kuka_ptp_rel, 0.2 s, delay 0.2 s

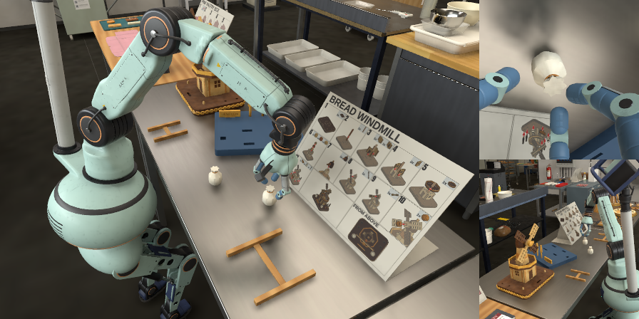R joints 72 31 85 20 75 -148, 192 -460 83, 9 26 -96, 36 89 27, 37, tips 0 -48 146, 14 8 146, -14 8 147. Torso joints 230. Base. Camera -358 -878 690, 56 55 -61, 70 -71 0

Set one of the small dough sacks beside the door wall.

GRIP(52.9)
SET_index({index_x 5.7, index_y 3.4, index_z 0.5})
SET_middle({middle_x -5.7, middle_y 3.4, middle_z 0.5})
